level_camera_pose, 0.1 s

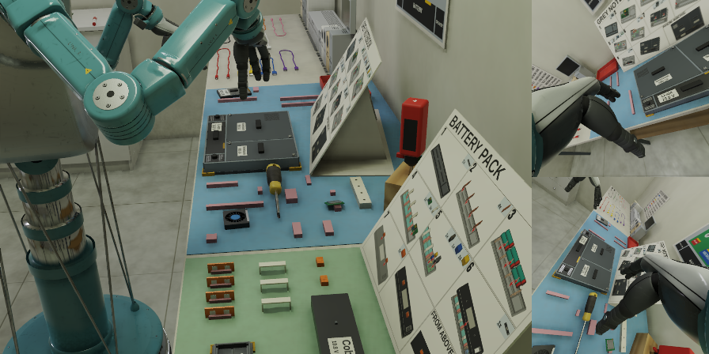R -44 379 1163, 1 100 0, 28 0 96, 96, tips 15 -12 123, 21 106 124, 4 106 125. L -241 451 1544, 0 100 0, -93 0 -38, 96, tips 15 12 123, 21 -106 124, 4 -106 125. Base. Camera 624, -2 45 89, 100 5 0
R489595541501600500528500596096t500500500i500500500m500500500 L440613636500600500407500462096t500500500i500500500m500500500 B500500500

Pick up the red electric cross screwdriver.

R490595541500600500528500596096 L440613637500600500407500462096 B537506487
